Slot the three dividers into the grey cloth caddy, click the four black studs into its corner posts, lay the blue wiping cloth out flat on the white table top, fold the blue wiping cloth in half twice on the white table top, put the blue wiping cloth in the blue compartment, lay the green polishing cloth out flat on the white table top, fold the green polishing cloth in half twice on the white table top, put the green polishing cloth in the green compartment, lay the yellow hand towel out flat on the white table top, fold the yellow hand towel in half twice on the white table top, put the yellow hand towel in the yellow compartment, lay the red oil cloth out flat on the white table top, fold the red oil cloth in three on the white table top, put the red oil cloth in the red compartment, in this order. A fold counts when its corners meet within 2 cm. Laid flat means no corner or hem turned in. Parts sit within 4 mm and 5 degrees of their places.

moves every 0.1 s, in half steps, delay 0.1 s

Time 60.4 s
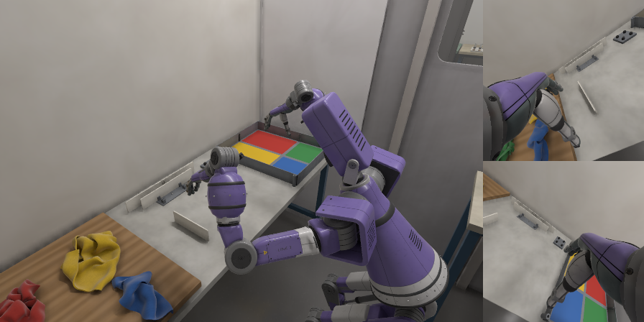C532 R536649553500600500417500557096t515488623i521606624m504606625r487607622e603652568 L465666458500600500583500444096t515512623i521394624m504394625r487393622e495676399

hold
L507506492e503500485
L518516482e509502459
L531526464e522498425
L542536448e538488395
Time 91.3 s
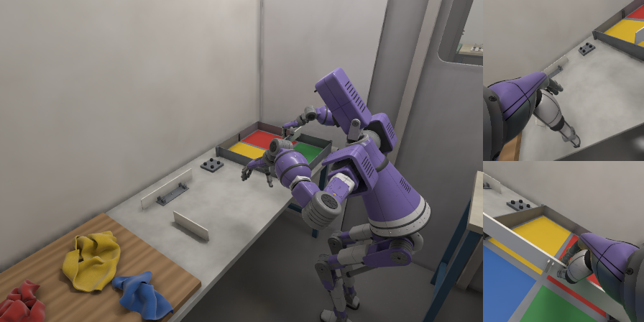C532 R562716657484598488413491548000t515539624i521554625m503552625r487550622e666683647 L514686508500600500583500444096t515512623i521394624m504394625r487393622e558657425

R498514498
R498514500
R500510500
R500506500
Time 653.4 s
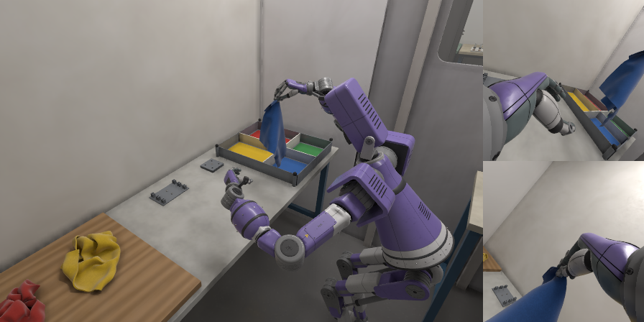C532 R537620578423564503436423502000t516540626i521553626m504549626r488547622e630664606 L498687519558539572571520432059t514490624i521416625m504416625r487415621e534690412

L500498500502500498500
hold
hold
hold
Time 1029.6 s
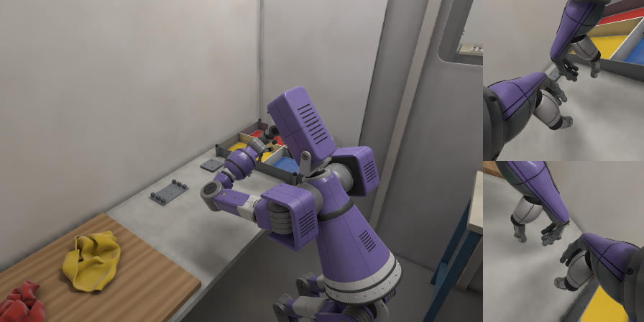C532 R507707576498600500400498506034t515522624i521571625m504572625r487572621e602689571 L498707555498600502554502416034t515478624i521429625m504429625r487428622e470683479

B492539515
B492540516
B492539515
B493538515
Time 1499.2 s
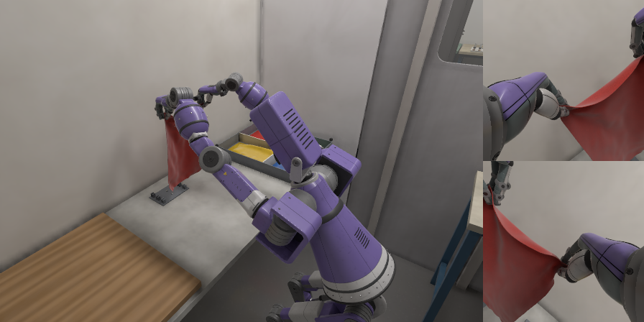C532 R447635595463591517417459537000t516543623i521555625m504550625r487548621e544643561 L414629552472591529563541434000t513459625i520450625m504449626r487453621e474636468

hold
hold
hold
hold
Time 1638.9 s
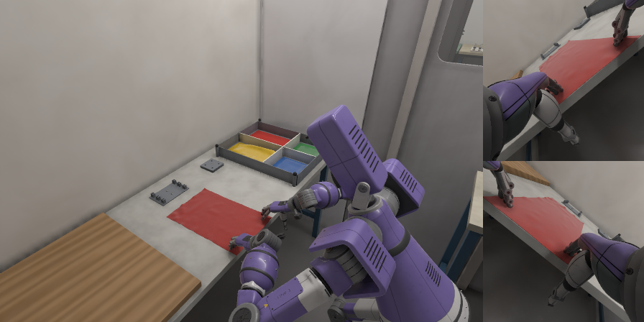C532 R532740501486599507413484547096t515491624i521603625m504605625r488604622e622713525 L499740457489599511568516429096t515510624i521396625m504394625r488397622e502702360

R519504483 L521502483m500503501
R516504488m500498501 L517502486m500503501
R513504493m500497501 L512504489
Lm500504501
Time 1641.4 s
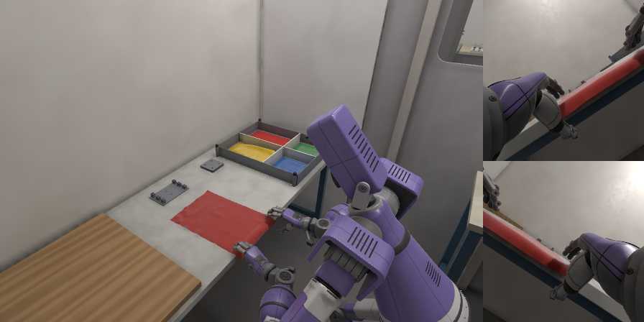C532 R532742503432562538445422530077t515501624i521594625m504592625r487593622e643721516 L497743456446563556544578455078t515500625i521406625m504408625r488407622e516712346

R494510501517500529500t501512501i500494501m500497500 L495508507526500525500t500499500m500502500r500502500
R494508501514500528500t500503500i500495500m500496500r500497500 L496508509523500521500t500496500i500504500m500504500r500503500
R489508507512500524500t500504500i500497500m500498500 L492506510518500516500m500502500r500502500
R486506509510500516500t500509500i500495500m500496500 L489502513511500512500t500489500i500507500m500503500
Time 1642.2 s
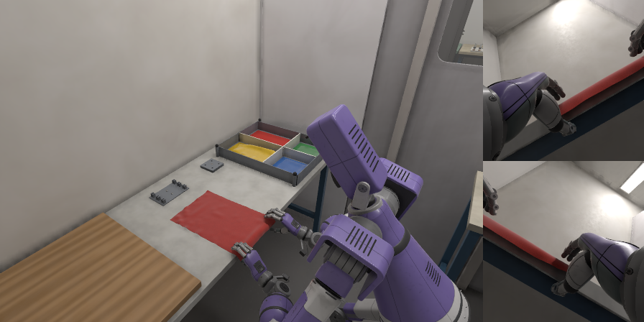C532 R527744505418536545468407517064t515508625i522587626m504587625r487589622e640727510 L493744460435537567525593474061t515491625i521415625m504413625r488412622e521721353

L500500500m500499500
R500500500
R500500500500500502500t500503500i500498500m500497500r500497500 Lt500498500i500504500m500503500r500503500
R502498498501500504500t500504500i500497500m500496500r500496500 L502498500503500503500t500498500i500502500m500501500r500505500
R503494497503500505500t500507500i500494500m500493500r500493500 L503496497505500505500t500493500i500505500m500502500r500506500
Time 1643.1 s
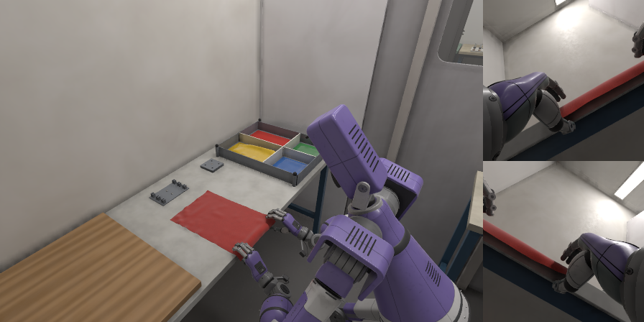C532 R528742504416530546473405514047t515516625i521579626m504578625r488578622e639728509 L494742459434530569521595478053t515488625i521420625m504419625r488419622e521722353

R508490498i500495500m500495500r500494500 L507490494t500497500i500505500m500505500r500505500
R505488497i500495500m500495500 L505492495t500497500m500505500r500505500
R504488499t500505500i500494500m500495500r500495499 L503490497t499496500i500505500r500505500
R502488500t500505500i500493500r500495500 L502488500t499495500i500505500m500505500r500505500
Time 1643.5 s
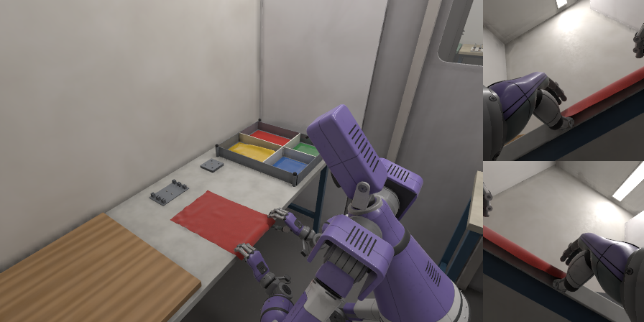C532 R529740504416529546474404514042t515518625i521576626m504575625r488573622e641727510 L496740458434529569520596479038t516481625i521427625m504427625r488425622e521720352

R498490502497500495500m500495500r500496500e500492510 L497490503495500497500t500499499i501500500m500501500r500506500
R495494503494500491500t500505500i500496500m500496500r500497500 L493494506492500492500t501494499i500503500m500503500r500507500
R492496502494500491500t500505499i500496499m500499500r500494500 L493496506492500492500t500497500r500502500
R494496501496500493500t501511497i500492498m500497499r500494500 L495496503495500495500t500494499i500504499r500503500
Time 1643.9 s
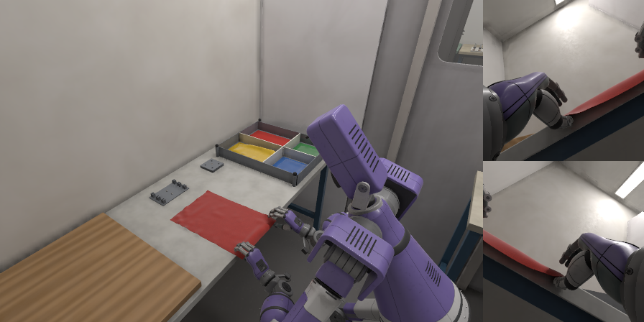C532 R529738504417533545471406516030t515523625i521569626m504569625r488568622e641726511 L495738459434533568523594476031t515476624i521430625m504431625r488432622e520719351

Rt500501500i500500499m500499500r500501500 Lt501488497i500507498m500504499r500503500
Ri500502500 Lt500501500i501500500m500499500r500499500
Ri500504501 Li500498501m500499500
hold
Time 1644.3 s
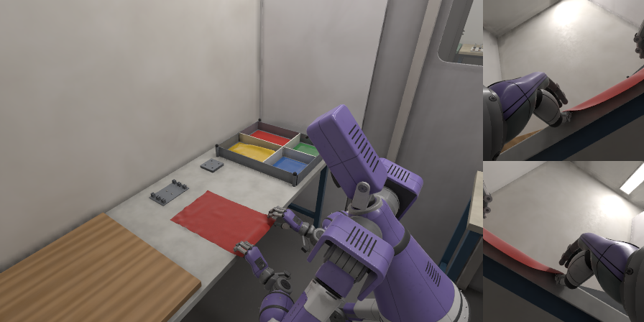C532 R528738504418537545468407517023t515528624i521566625m504567625r488567622e641725512 L495738459435536567525593474017t516467623i521436624m504435625r488435622e520718350

hold
hold
R502502500t500504500i500498500m500497500r500497500 Lt500497500i500502500m500502500r500503500
R504502499t500506500i500495500m500495500r500495500 L502502498t500495500i500505500m500504500r500505500
R506502499t500506500r500495500 L503504497m500505500r500505500
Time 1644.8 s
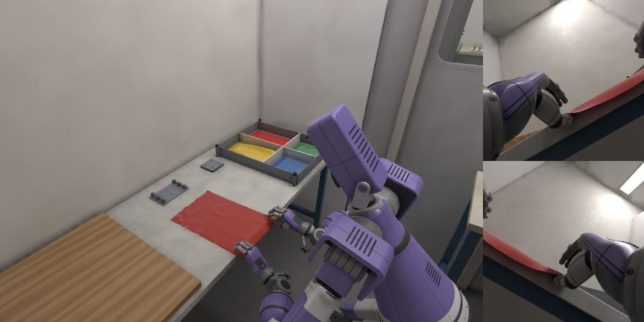C532 R528738504418536545468407517025t515527625i521567625m504566625r488567622e641725512 L495738459435536567525593474025t515473624i521433625m504433625r488433622e520718350

R503502497t500505500i500495500m500495500r500494500 L503504497t500496500i500505500m500505500r500505500
Rt500505500i500495500m500495500r500494500 L502502498t500497500i500505500m500505500r500505500
R500500500t500505500i500495500m500495500r500494500 Lt500496500i500505500m500505500r500505500
Rt500505500i500495500m500495500r500494500 Lt500496500i500505500m500505500r500505500
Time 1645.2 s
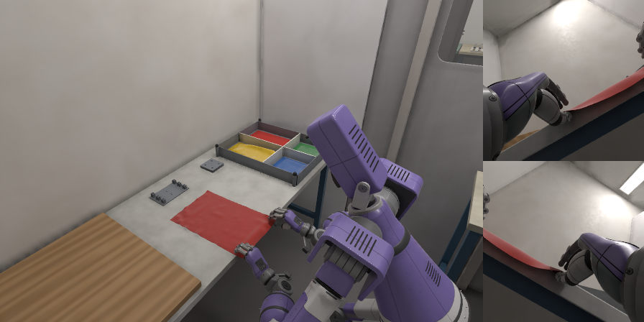C532 R529738504418537545468407517011t515534625i521561625m504560625r488560622e642725511 L495739458435536567525593474014t515468624i521439625m504439625r488440622e520719350

Rt500505500i500495500m500495500r500494500 Lt500496500i500505500m500505500r500505500
Rt500505500i500495500m500495500r500494500 Lt500496500i500505500m500505500r500505500
Rt499505500i500494500m500495500r500494500 L500498500t500496500i500506500m500505500r500506500
R500498500t499506500i500494500m500495500r500494500 L502496500t500496500i500506500m500505500r500506500
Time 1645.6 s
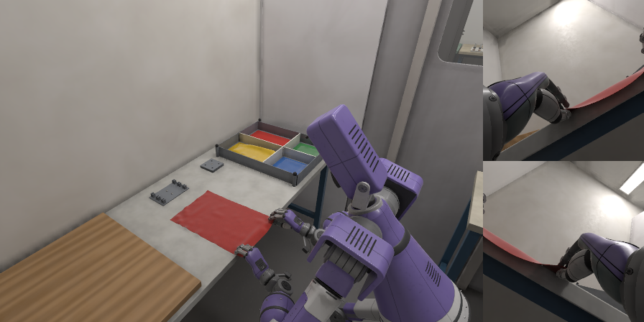C532 R529738504418536545468407517000t516540625i521555626m504554626r487553622e642725511 L495739458435536567525593474003t515463624i521445626m504445625r488446622e520718350

Rt500507499i500492498m500494499 Lt500496500i500506499m500505500r500506500
R500498500i500494498m500497498 L500498500t500494500i500506498m500505500
Rt501516495i499491497m500495497 Lt500495499i500504499m500502499
Rt502523491i498487495m500494497 Lt501487496i499509497m500504498
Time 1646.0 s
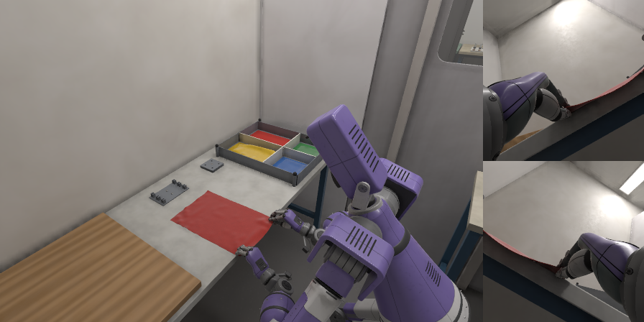C532 R529738504418536545468407517000t515538626i522551626m504551626r487547622e642725511 L495738458435536567525593474000t515463626i521449626m504449627r488453622e520718350

Rt502527489i498486494m500494497 Lt502479492i498514495m501507496
Lt502476490i498515494m501508496
hold
hold
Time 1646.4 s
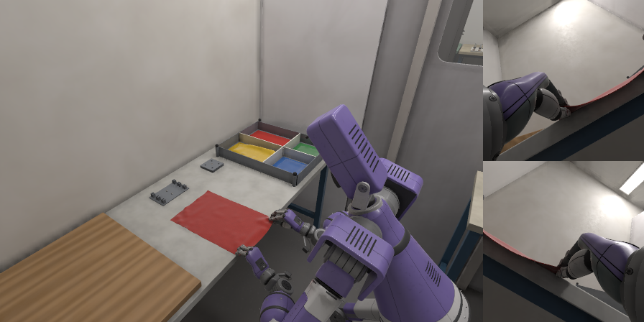C532 R529738504418536545468407517000t515540626i521552626m503549625r487547622e642725512 L495738458435536567525593474000t515461625i521451625m504450626r488453622e520718350

hold
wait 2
R495492505498500498500 L495494503497500497500
R490482508497500495500 L487486507495500495500
R483476514496500491500 L482476510492500493500
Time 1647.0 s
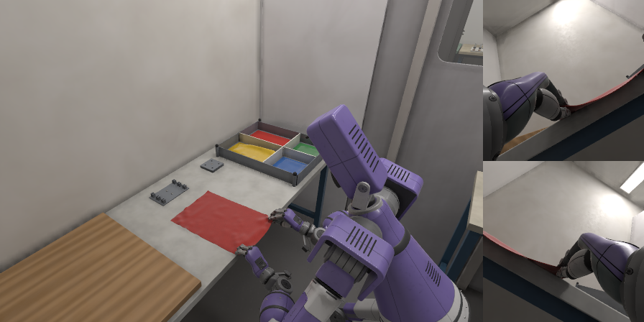C532 R529737505419538544467407518000t515540626i521552626m503549625r487547622e642725512 L494737459436538566527592473000t516461625i521451625m504450626r488453622e519718350

R479470517493500487500 L481470515490500490500
R476466520490500484500 L477464517487498487500
R472464521489500480500 L473462518484498483500
R468462523487502476500e466476530 L469460519481498480500e464466512
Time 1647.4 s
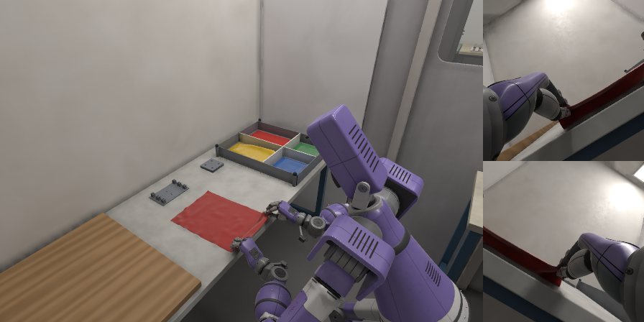C532 R524731508424549542457413524000t515541626i521552626m503549625r487547622e640723515 L490731462439549562534587465000t516461625i521451625m504450626r488453622e516715350

R466458524486502472500 L466456522479498478500
R464456524483500471500 L464456524476498477500
R464458522483500471500t502524490 L467460526476500477500
R466460520483502471500 L468464523476500477500
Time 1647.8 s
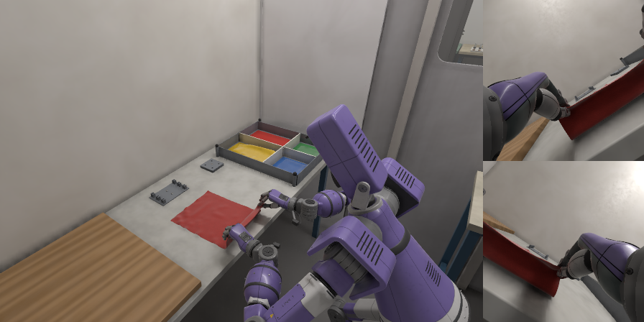C532 R517722513436567536441426533000t515541625i521552626m503550625r487547622e631717522 L483722467448568552548574453000t516461625i521450626m504450626r488453622e508707354

R466462520483502471500 L468464522476498477500
R468466522484500473500 L470468523478498476500
R468470523484500473500 L471468525478498476500
R468474522483502471500e440454517 L473472525476498477500
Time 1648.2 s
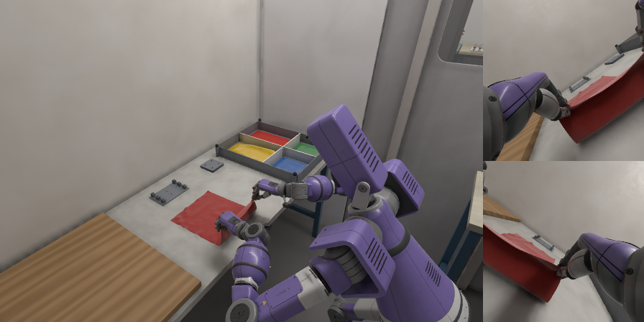C532 R510715518452583528428444541000t515541625i521552626m503550625r487547622e618709528 L476715471460583538560555442000t516460625i521450626m504450626r488453622e500700362

R467482520483502471500 L472482523476498477500
R466494522483502471500 L464498524478498476500
R462510523484502473500 L460512523478498476500
R461524525484500475500 L461524525478498476500e487480552
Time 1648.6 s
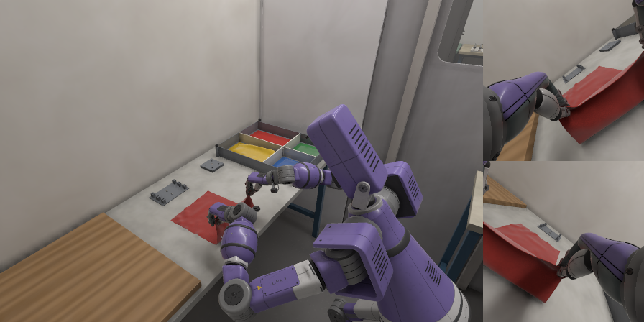C532 R503713522472594517419467548000t515542625i521553626m503550625r487547622e605700530 L469713476476594523569533435000t515460625i521450626m504450626r488453622e494693374

R461536527484500473500 L459536528478498476500
R463544529484502475500 L461544527481498478500
R463546527485502477500 L463546527481498480500
R470538521490500482500 L470536523484500485500
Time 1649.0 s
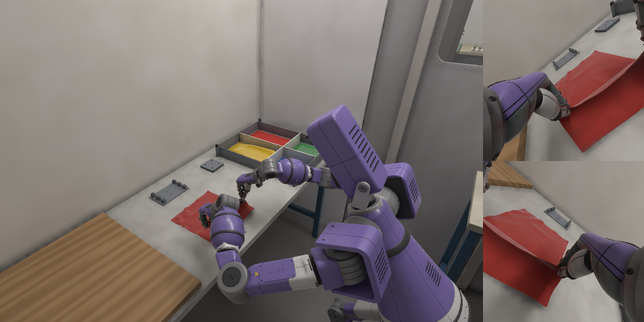C532 R495721528492600505415491551000t515542625i521553626m503550625r487547622e593697527 L462722481493600506573509433000t515460625i521450626m504450626r488453622e492690386

R481526515493500487500 L479524517490500490500
R492514508 L490512508495500495500
R497504503500500498500
hold
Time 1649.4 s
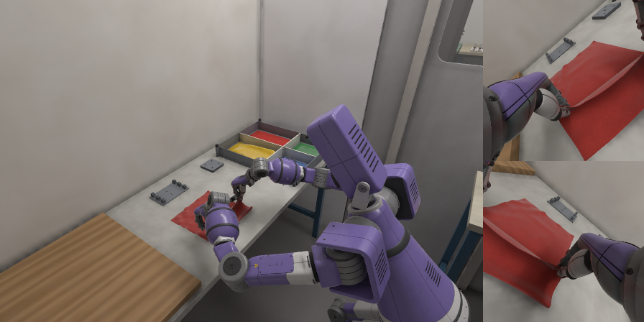C532 R492726530500600500414500551000t515542625i521553626m503550625r487547622e586695524 L458726484500600499574499432000t515460625i521450626m504450626r488453622e493689395

hold
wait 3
R502500500 B501500500
R504500499 L503500497 B502500500
R505500497 L505502495 B504500500
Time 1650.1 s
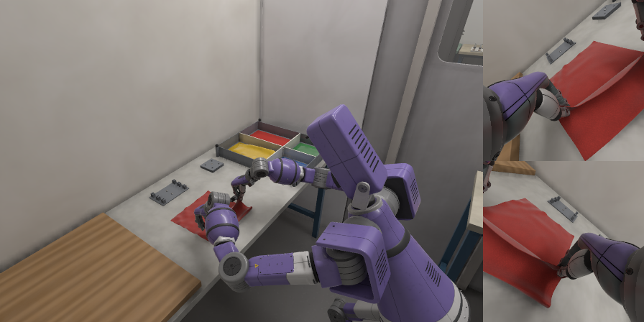C532 R492726530500600500414500551000t515542625i521553626m503550625r487547622e586695524 L458726484500600500574500432000t515460625i521450626m504450626r488453622e493690395

R509500494 L509502494 B505501500
R513500493 L511500493 B507501500
R517500492 L514500491 B509501500
R518500490 L518500488 B511501500
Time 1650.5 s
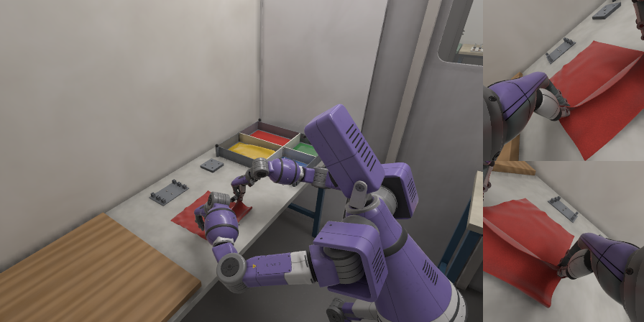C532 R492726530500600500414500551000t515542625i521553626m503550625r487547622e586696525 L458727484500600500574500432000t515460625i521450626m504450626r488453622e491690394

R520502487e516500509 L520500487 B512501500
R522502487 L521500485 B513501500
R524500487 L525500484 B514501500
R523500485 L524502487 B515501500
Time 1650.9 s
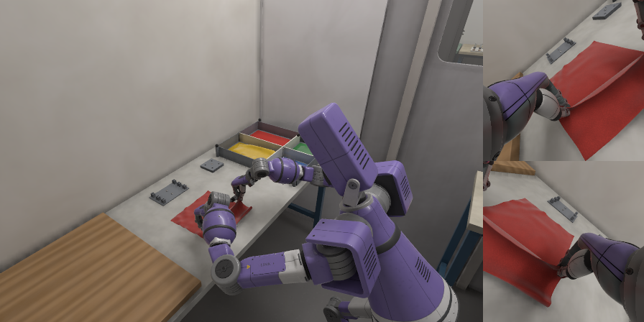C532 R492726530500600500414500551000t515542625i521553626m503550625r487547622e585697530 L458726484500600500574500432000t515460625i521450626m504450626r488453622e487691393

R525498484 L525500484 B516501501
R527502484 L527500484e498496480 B516502501
R527502484 L527500484 B516502500
R527500482 L527500482 B516501500
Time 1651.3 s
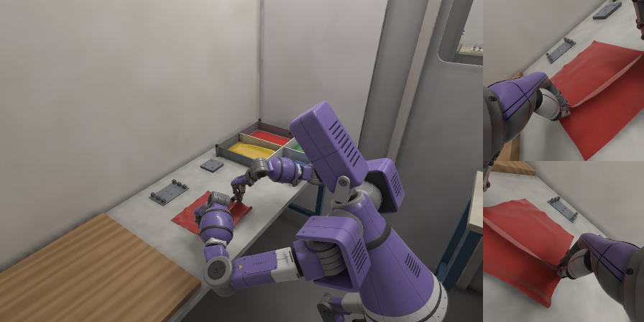C532 R492726530500600500414500551000t515542625i521553626m503550625r487547622e584698535 L458727484500600500574500433000t515460625i521450626m504450626r488453622e481691393

R527500484 L527500484 B515501500
R526500486 L526500486 B515501500
R523498485 L523500485 B514501500
R521500485 L521500485 B514501500
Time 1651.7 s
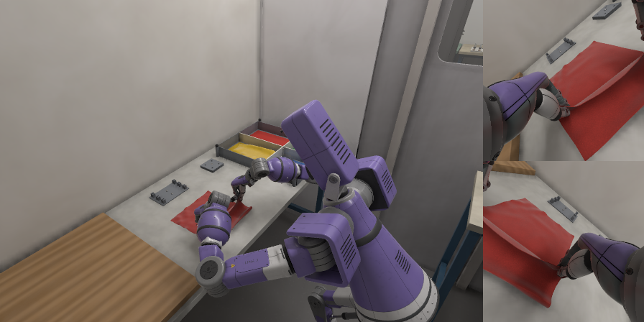C532 R492726530500600500414500551000t515542625i521553626m503550625r487547622e582700540 L458726484500600500574500432000t515460625i521450626m504450626r488453622e475692393

R520502487 L520500487 B512501500
R520500489 L520500487 B511501500
R516500490 L516500490 B509501500
R512498491 L512500491 B508501500
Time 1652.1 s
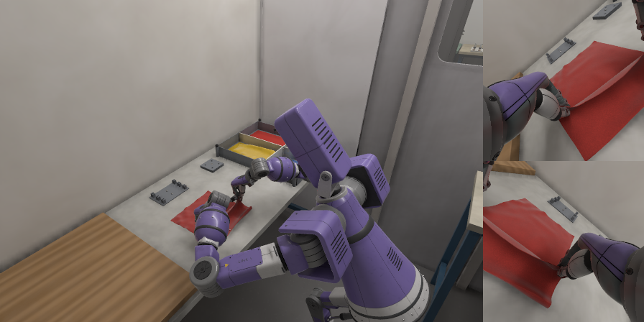C532 R492726530500600500414500551000t515542625i521553626m503550625r487547622e580701543 L458727484500600500574500432000t515460625i521450626m504450626r488453622e471692393

R509500494 L509500494 B506501500
R507500496 L507500496 B504501500
hold
hold
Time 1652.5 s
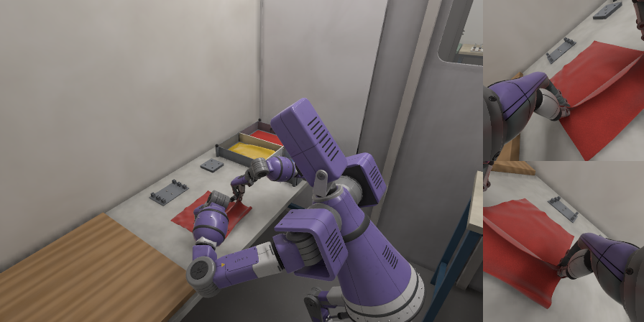C532 R491726530500600500414500551000t515542625i521553626m503550625r487547622e579701545 L457727484500600500574500432000t515460625i521450626m504450626r488453622e469692393

R502500500
L500500500
hold
hold
R495502503497502495500 L496502501497498495500
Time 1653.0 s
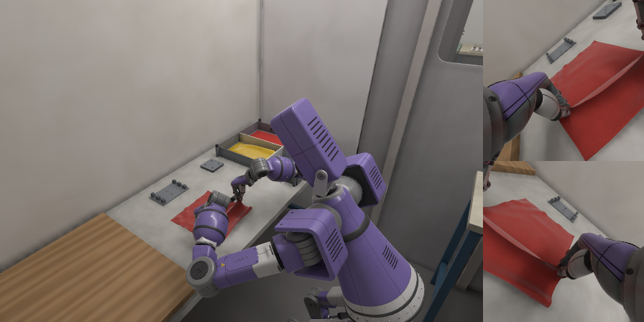C532 R492726530500600500414500551000t515542625i521553626m503550625r487547622e580701545 L458726484500600500574500432000t515460625i521450626m504450626r488453622e469693393

R489504507493504489500 L491504504492494490500
R484506510488508484500 L486506509486492485500
R480508513485510479500 L484506510483490479500
R478510511485510477500 L483508508483488477500
